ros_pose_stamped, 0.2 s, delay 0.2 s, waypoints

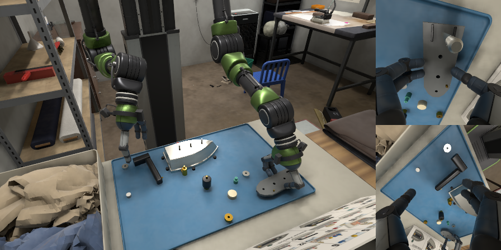R 414 -201 956, 0 0 -100, -85 52 0, 91, tips 0 -54 145, 12 54 147, -12 53 147. L 618 205 826, 0 0 -100, 99 11 0, 45, tips 0 31 129, 12 -31 131, -12 -31 131. Base. Camera 975 -220 1419, -76 26 -59, 36 93 -4
right_pose: {position: {x: 0.4141, y: -0.2014, z: 0.9565}, orientation: {x: -0.489, y: 0.872, z: -0.002, w: 0.001}}
right_gripper: {position: 0.0905}
right_thumb: {thumb_x: 0.0000, thumb_y: -0.0544, thumb_z: 0.1450}
right_index: {index_x: 0.0115, index_y: 0.0535, index_z: 0.1465}
right_middle: {middle_x: -0.0115, middle_y: 0.0529, middle_z: 0.1465}
left_pose: {position: {x: 0.6176, y: 0.2054, z: 0.8259}, orientation: {x: -0.669, y: -0.744, z: 0.000, w: 0.000}}
left_gripper: {position: 0.0449}
left_thumb: {thumb_x: 0.0000, thumb_y: 0.0306, thumb_z: 0.1287}
left_index: {index_x: 0.0115, index_y: -0.0314, index_z: 0.1308}
left_middle: {middle_x: -0.0115, middle_y: -0.0314, middle_z: 0.1309}
base: {forward: 0.0000, left: 0.0000, turn_left: 0.000}

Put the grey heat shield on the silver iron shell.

right_pose: {position: {x: 0.4139, y: -0.2015, z: 0.9565}, orientation: {x: -0.489, y: 0.872, z: -0.001, w: 0.002}}
right_gripper: {position: 0.0912}
right_thumb: {thumb_x: 0.0000, thumb_y: -0.0552, thumb_z: 0.1449}
right_index: {index_x: 0.0115, index_y: 0.0540, index_z: 0.1465}
right_middle: {middle_x: -0.0115, middle_y: 0.0533, middle_z: 0.1465}
left_pose: {position: {x: 0.6046, y: 0.2040, z: 0.8381}, orientation: {x: -0.629, y: -0.778, z: 0.001, w: 0.001}}
left_gripper: {position: 0.0298}
left_thumb: {thumb_x: 0.0000, thumb_y: 0.0156, thumb_z: 0.1217}
left_index: {index_x: 0.0115, index_y: -0.0184, index_z: 0.1258}
left_middle: {middle_x: -0.0115, middle_y: -0.0184, middle_z: 0.1259}
base: {forward: -0.0003, left: 0.0005, turn_left: 0.000}
